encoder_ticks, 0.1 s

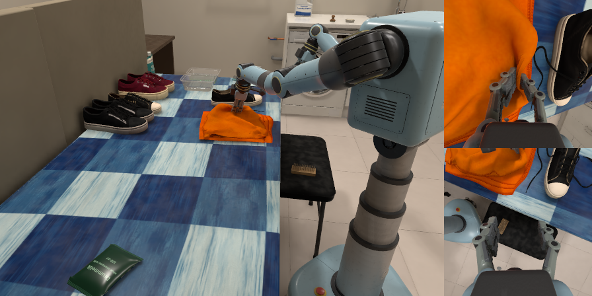R joints 48 5 78 30 -110 -60, 620 -191 908, 17 40 -90, 94 -35 3, 75. L joints 61 -15 28 -6 -61 64, 730 46 783, 41 -13 -90, 69 -60 40, 4. Torso joints 394. Camera -406 968 1391, 70 -52 -49, -59 -81 1
2592,2108,2935,2386,795,1366,75,2741,1876,2363,1976,1358,2777,4,394

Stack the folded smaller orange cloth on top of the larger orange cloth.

2592,2108,2935,2386,795,1366,75,2744,1876,2357,1977,1360,2777,45,394
